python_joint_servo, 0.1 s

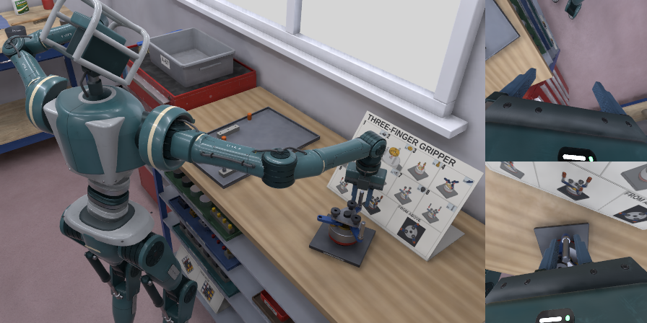R joints 68 92 -74 60 -86 85 -37, 300 -717 115, 0 0 -100, 8 -100 0, 30. L joints 118 64 -88 124 -64 105 -91, 330 248 297, 0 0 -100, -42 91 0, 110. Torso joints 468. Base. Camera -762 -862 1023, 71 37 -60, 45 -89 -1
right.servo_j([1.188, 1.609, -1.291, 1.043, -1.506, 1.491, -0.646])
right.gripper.move(0.030)
left.servo_j([2.061, 1.112, -1.532, 2.157, -1.116, 1.837, -1.594])
left.gripper.move(0.110)
torso.move(0.468)
base.move(0.000, 0.000, 0.000)

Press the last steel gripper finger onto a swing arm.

right.servo_j([1.214, 1.611, -1.248, 1.043, -1.541, 1.550, -0.644])
